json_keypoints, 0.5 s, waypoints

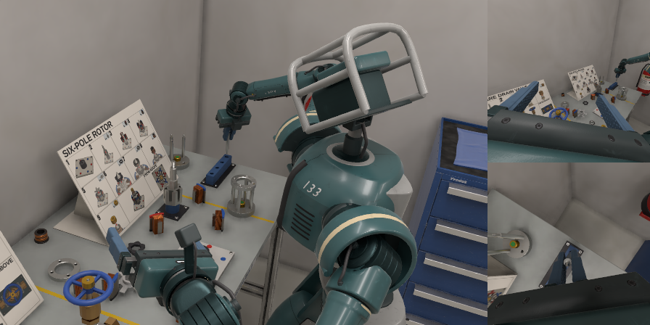R 184 -717 123, 9 -34 -94, -96 -27 1, 11. L 443 272 446, 36 -93 -7, -90 -33 -27, 110. Base. Camera 435 917 948, -17 -86 -49, -99 14 9
{"right": {"points": [173.4, -675.8, 235.7, 198.9, -712.5, 123.3, 169.1, -721.0, 123.6]}, "left": {"points": [400.2, 383.7, 454.8, 384.3, 250.7, 428.7, 501.9, 293.2, 464.2]}, "base": [0.0, 0.0, 0.000]}

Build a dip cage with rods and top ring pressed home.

{"right": {"points": [233.9, -673.0, 252.4, 263.7, -703.9, 139.8, 246.6, -714.5, 140.0]}, "left": {"points": [400.4, 383.4, 454.6, 384.5, 250.4, 428.5, 502.1, 292.9, 463.9]}, "base": [-0.1, 0.0, 0.000]}
